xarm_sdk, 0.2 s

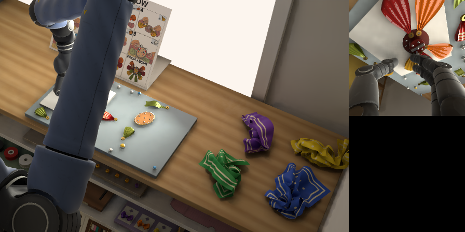R 642 70 56, -14 -31 -94, 81 -59 7, 31, tips 0 -32 176, 15 17 175, -15 26 178. Camera -436 -730 1416, 63 27 -73, 47 -88 8
arm.set_servo_cartesian([641.6, 70.0, 56.0, 175.6, 19.8, 52.6])
arm.set_gripper_position(172)
arm.move_thumb(0.0, -32.0, 176.3)
arm.move_index(15.2, 16.8, 174.9)
arm.move_middle(-15.2, 25.9, 177.5)

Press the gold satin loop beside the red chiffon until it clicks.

arm.set_servo_cartesian([640.9, 69.9, 65.6, 175.7, 19.8, 53.1])
arm.set_gripper_position(213)
arm.move_thumb(0.0, -30.0, 176.3)
arm.move_index(15.2, 33.8, 178.9)
arm.move_middle(-15.2, 29.0, 178.5)
